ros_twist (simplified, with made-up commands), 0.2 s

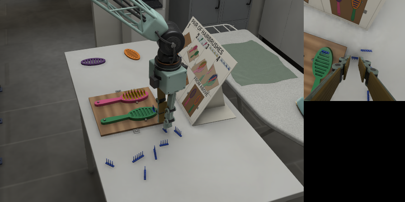R 954 -104 936, 0 0 -100, 20 -98 0, 30. Base. Camera 577 -1038 1779, 26 76 -60, 95 -32 1

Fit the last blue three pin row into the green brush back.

twist: {linear: {x: 0.007, y: -0.005, z: -0.036}, angular: {x: 0.00, y: 0.00, z: -0.02}}
gripper: {position: 0.030}
cmd_vel: {linear: {x: 0.000, y: 0.000}, angular: {z: 0.00}}
